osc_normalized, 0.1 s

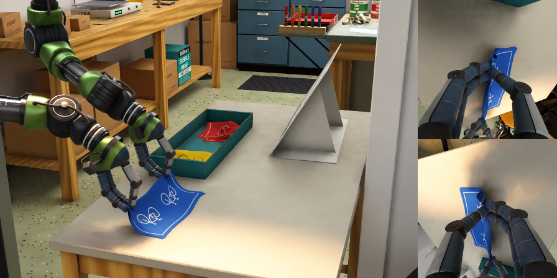R 442 -103 60, 34 0 -94, -94 1 -34, 0, tips 0 -7 146, 12 5 148, -12 5 147. L 443 81 59, 34 0 -94, 94 0 34, 0, tips 0 9 146, 12 -4 147, -12 -3 147. Base. Camera 1001 -1144 621, -31 89 -34, 94 33 -1

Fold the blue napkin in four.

[-0.048, -0.001, -0.026, -0.011, -0.047, -0.001, 0.99, 0.000, 0.000, 0.000, 0.000, 0.000, 0.000, 0.000, 0.000, 0.000, -0.042, -0.005, -0.029, -0.001, -0.029, 0.001, 1.00, 0.000, 0.000, 0.000, 0.000, 0.000, 0.000, 0.000, 0.000, 0.000, 0.000, 0.000, 0.000]
